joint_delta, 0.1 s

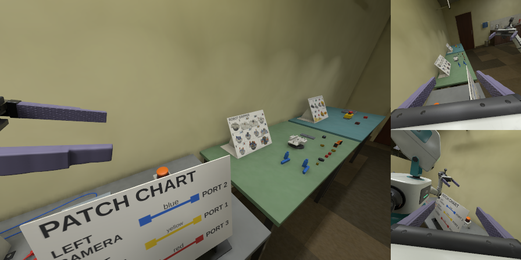R joints 16 57 37 107 -34 94 -41, 315 -293 483, 12 99 -7, 99 -11 12, 128. L joints 39 53 31 140 -74 90 11, 347 207 487, 65 -70 -29, -75 -65 -10, 128. Torso joints 385. Base. Head 8 25. Camera 162 12 587, 90 12 -43, 13 -99 0

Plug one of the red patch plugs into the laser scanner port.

R500500499500498499500500 L499499498499497499498500 B502500517
